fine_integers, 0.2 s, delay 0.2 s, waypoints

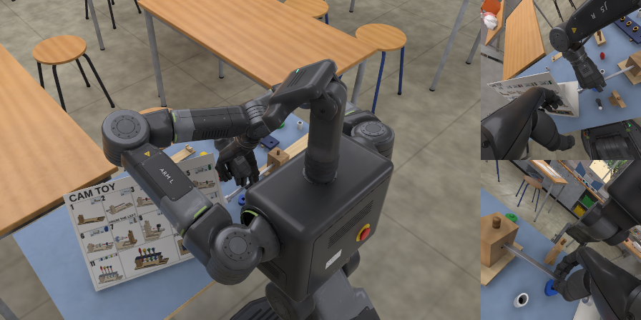R 359 -127 815, -7 -3 -100, -100 -4 7, 5, tips 16 36 123, 24 56 125, 7 56 125, -10 43 56, -22 42 51. L 267 -26 1004, -32 0 -95, -92 -25 31, 66, tips 15 -6 125, 21 -87 126, 4 -87 125, -12 -88 122, -27 -87 110. Base. Camera -318 509 1878, 52 -47 -72, -67 -74 0
35942,-12689,81491,22158,-21245,-430,487,1562,3631,12348,2368,5623,12481,653,5612,12456,-992,4251,5589,-2199,4210,5052,26712,-2595,100392,23059,-17825,-3757,6567,1503,-648,12473,2097,-8713,12568,407,-8717,12533,-1246,-8775,12159,-2700,-8723,10976,0,0,0

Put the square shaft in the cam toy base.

36096,-14455,81594,22157,-21245,-427,0,1826,5432,11724,2192,4804,12153,574,4750,12062,-1012,4226,5584,-2164,4212,5038,26703,-2572,100395,23061,-17828,-3760,6575,1522,-609,12440,2098,-8689,12559,404,-8701,12531,-1248,-8759,12158,-2753,-8942,10902,-2,-17,-7
